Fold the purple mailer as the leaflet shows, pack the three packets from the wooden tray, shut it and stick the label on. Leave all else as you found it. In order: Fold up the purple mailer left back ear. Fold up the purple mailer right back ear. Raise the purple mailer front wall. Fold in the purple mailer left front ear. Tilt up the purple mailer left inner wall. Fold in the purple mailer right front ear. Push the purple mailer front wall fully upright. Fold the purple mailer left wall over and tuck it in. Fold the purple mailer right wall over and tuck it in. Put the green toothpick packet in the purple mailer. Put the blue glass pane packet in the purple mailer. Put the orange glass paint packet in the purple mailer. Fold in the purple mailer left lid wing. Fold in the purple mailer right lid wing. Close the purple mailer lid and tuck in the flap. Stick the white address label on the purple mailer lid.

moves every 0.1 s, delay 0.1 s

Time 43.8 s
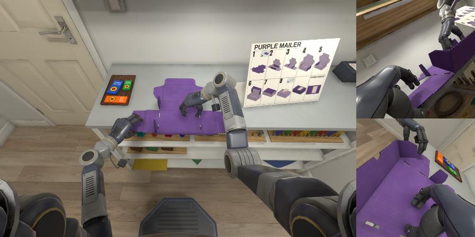C556 R520653359500600501401500512042t516518624i524575625m506575625r490541563l479540557e554621287 L456654343535569563466572440046t515484624i524422626m506422625r490460566l479461560e454634227 E500555

L500501500
L500501499
hold
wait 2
L501488501499501500500
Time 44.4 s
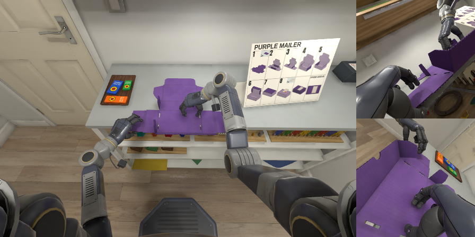C556 R520653359500600501401500512042t516518624i524575625m506575625r490541563l479540557e554621287 L456654343535569563466572440046t515484624i524422626m506422625r490460566l479461560e454634226 E500555

L502475502499502501500
L505466502497504502500
L510463502495506503500
L515462504492508505500
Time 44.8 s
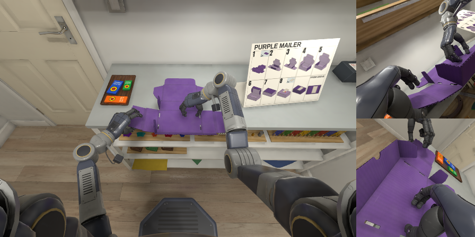C556 R520653359500600501401500512042t516518624i524575625m506575625r490541563l479540557e554621287 L457643343536572559462569439048t515485624i524422626m506422625r490460566l479461560e454635228 E500555

L521465504490510507500t499498500
L527470504490510507500
L532476503490509507500t500497500
L536481503491507508500
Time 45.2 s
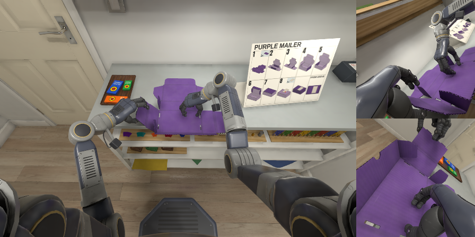C556 R520653359500600501401500512042t516518624i524575625m506575625r490541563l479540557e554621287 L467629344536583543447556437048t514486624i524422626m506422625r490460566l479461560e452636241 E500555

L538486503492506507500t501497500
L534491502493505506500t501497500
L526495501495503504500
L503499500499501501500
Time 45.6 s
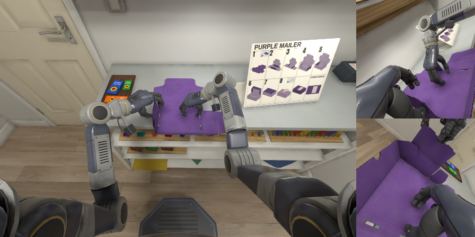C556 R520653359500600501401500512042t516518624i524575625m506575625r490541563l479540557e554621287 L482624344530591530436542436047t514484625i524422626m506422625r490460566l479461560e452636253 E500555

L479503499502499498500
L462507499503498497500t501498500
L455509499504498496500t501499500
L455511500503499497500
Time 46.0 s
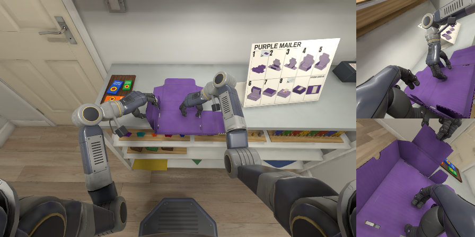C556 R520653359500600501401500512042t516518624i524575625m506575625r490541563l479540557e554621287 L471626344531589533438546436045t515482625i524422626m506422625r490460566l479461560e452636253 E500555

L459509501501501498500t500501500
L470493503498506502500t500502500
L483479504494509507500
L493483504495507506500
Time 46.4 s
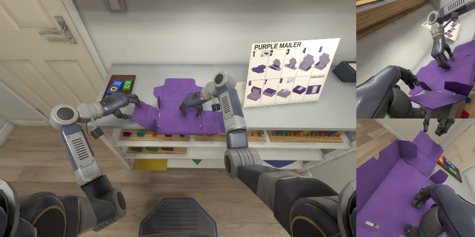C556 R520653359500600501401500512042t516518624i524575625m506575625r490541563l479540557e554621287 L456626345533589531435546439046t515483624i524422626m506422625r490460566l479461560e450635258 E500555

L498494502
hold
hold
R502498498 L508500501498502503500t500496500i500505500m500504500
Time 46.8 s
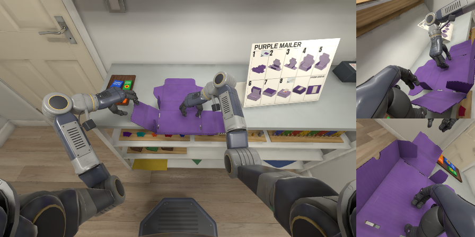C556 R520653359500600501401500512042t516518624i524575625m506575625r490541563l479540557e554621287 L455623345531591527431541441046t515484624i524422626m506422625r490460566l479461560e448633266 E500555

R504485497499501501500t499501501l500500501 L516499503496504505500t500495500i500506500m500505500
R510475498501506504500t500498500i500501500m500502500r500500502l500500502 L521497504495505507500t500495500i500506500m500505500
R517473496502511507500t500496500i500502500 L522497503495505508500t500495500i500504500m500505500
R522476494502513509500t500497500r500500502 L523497502495506508500t500497499i500503499m500502499
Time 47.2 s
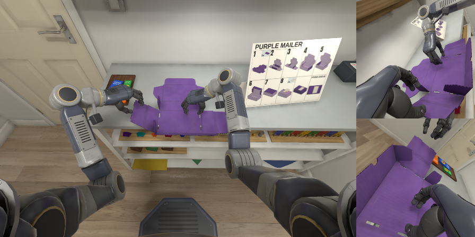C556 R523646357497600501402497518043t515518624i524576625m506576625r490540564l478539558e555622285 L461622346525595520424531443036t515479625i524429626m506427625r490460566l479461560e448631268 E500555

R523480494502514510500l501500501 L523498503495506507500t501489498i499507499m500506499r500500498l500500498
R523483494501515510500 L522499504494505507500t500498500i500502500m500501500r500500501l500500499
R523485493501515509500 L522501504495505507500t500493499i500503499m500504499r500500499l500500498
R520488487502514509500 L524503503496505506500t499504501i500496501m500498501r500500501l500500501
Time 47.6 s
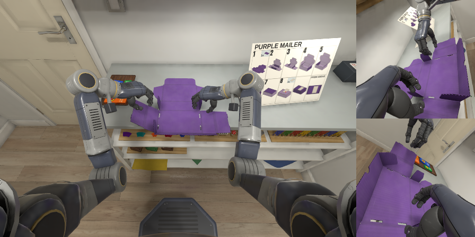C556 R532637356483598506410482539046t515516624i524577625m506577625r490541566l479539559e557626279 L471622347515598510417518447025t516473624i523434625m506432625r490460565l479461559e449628276 E500555

R516492480502514509500 L527507501497505505500
R514496474501515509500 L528509500498505504500i500497501r500500501
R513497472501515509500 L528510501499505503500m500499500
R513498472502514509500 L528511502499504503500t500501500
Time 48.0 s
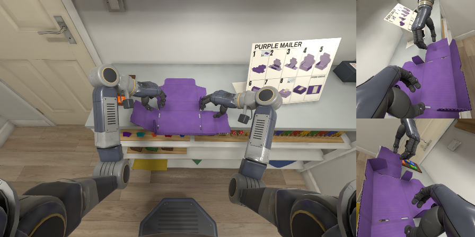C556 R539634347471595514424469557046t515516624i524577625m506577625r490541566l479539559e557632267 L482625348508600504412509454030t515475624i523430626m506430626r490460566l478461559e451626279 E500555

R513499472502514510500 L527513501498504504500
R512499472501515510500 L519519501498504504500
R512498472501515509500 L510525502499503503500
R512499472501514509500 L502529502499502502500
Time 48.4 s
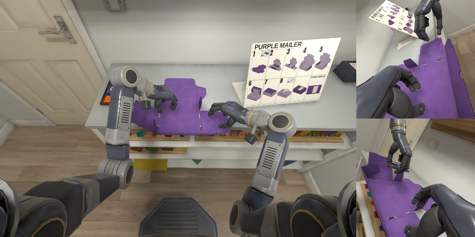C556 R544633335462589524444457571046t515516624i524577625m506577625r490541566l479539559e554636248 L492633349502600501409502459030t515476624i524431626m506430625r490460566l478461559e454626280 E500555

R511502473502514509500 L499530501500502501500
R508514479501511507500 L498529500500502501500
R504527486501506504500 L499529499
R494533497500503502500 L499526500
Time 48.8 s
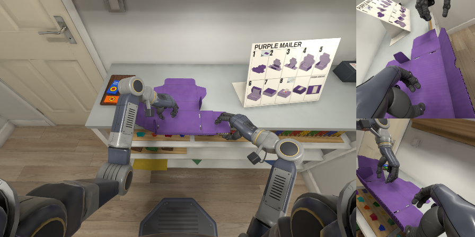C556 R549637326457584533464451579047t515516624i524577625m506577625r490541566l479539559e552635227 L492646350500600500408500462030t515476624i524431626m506430625r490460566l478461559e454628277 E500555

R485532506 L500523500
R480520511 L500518499
R481508511 L500513498
R488502508 L499514498i500498500
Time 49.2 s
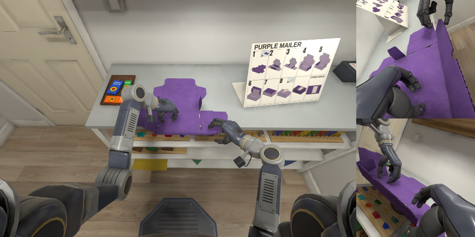C556 R542648329457584534465450580047t515516624i524577625m506577625r490541566l479539559e552633221 L492653351500600501408501462030t515476624i524431625m506430625r490460566l478461560e453629274 E500555

hold
hold
Li500498500
hold
hold
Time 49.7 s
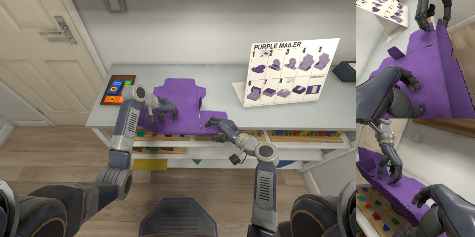C556 R540648331457584534465450579047t515516624i524577625m506577625r490541566l479539559e553634223 L492653352500600501408500462031t515476624i524431625m506430625r490460566l478461560e453629275 E500555

R499500502 Lt501496500i500501500m500502500r500500499l500500499
Lt501491499i500504500m500504499r500500497l501500497
Lt501489498i499505499m500506498
Lm500504499r500500497l501499497
Lt501491499i499504500m500501500r500500497l501500498
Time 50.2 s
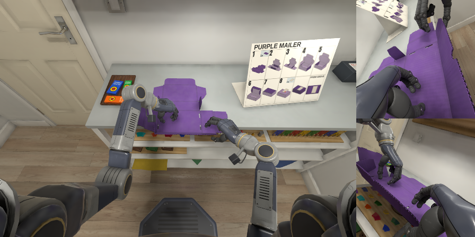C556 R540648331457584534465450580047t515516624i524577625m506577625r490541566l479539559e553634223 L492653352500600501408500462028t515476624i524431625m506434624r490460564l479461557e453629275 E500555

Lt500494500i500501501m500498501l500500498
R500499505499496501500 Lt500497500i500498501m500497501r500500497l500500498
R500495511498489501500 Lt500498500r500499498
R500492515497484501500 Li501496500r500498499l500499500
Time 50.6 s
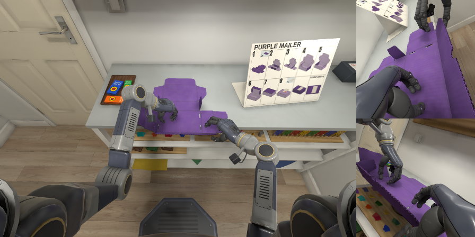C556 R540648332456584532464450579047t515516624i524577625m506577625r490541566l479539559e553634225 L492653352499600501408500461025t515475624i523435625m506434624r490460560l479460554e453629275 E500555

R499491515496483501500 Lt500499500m500498500r500499501l500500501
R496490515496483501500 Li501496501r500500503l500500502
R492489515497483499500 Lt500500501m500498501l500501502
R486490513498483498500 Lt500497500i500498501m500500501
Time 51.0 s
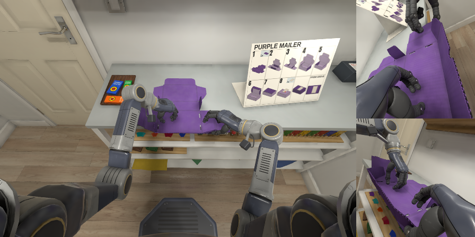C556 R539644337448584516446453570048t515514624i524577625m506577625r490541566l479539559e554636245 L492653351499600500408499461027t516475623i523434624m506432624r490459561l478460555e453629275 E500555

R482491512498483498500t500503500 Lt500495500i500499501m500501500r500500499l501500500
R477492510498484499500t500503500 Li500498501l501499499
R471495507497485500500 Lt500496500
R469500501495487502500t501504500 Lt500497500i500497500m500499500
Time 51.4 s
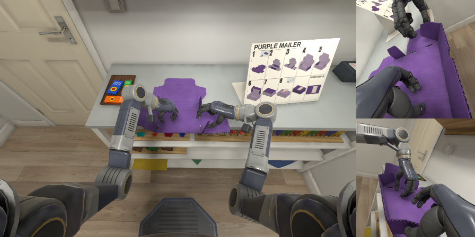C556 R531640341448586500429457555048t514514624i524577625m506577625r490541566l479539559e556634262 L492653351499600501408500461027t516476624i523435624m506432625r490459561l479460556e453629275 E500555

R469505495493490504500 Lt500498500r500500501
R473509491491493505500 Li500496501l500501501
R481512488491494506500t502503500 Li500497501
R494506494496498503500 Lt500495500i500499501m500501500
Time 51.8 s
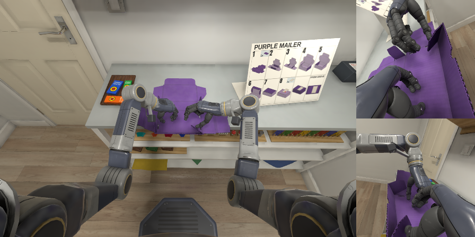C556 R518642339445582483422458547046t514517625i524577625m506577625r490541566l479539559e555632267 L492653351499600500408499461027t516475623i523434624m506432624r491459562l479460555e453629275 E500555

R508495506504503497500 Lr499499499l500499499
R521487514510507494500 Lr499499498l500499498
R531487514511509493500t501499499 Lt500496500
R538489513510507492500t500498500 Lt500497500i500498500m500499500r500500499
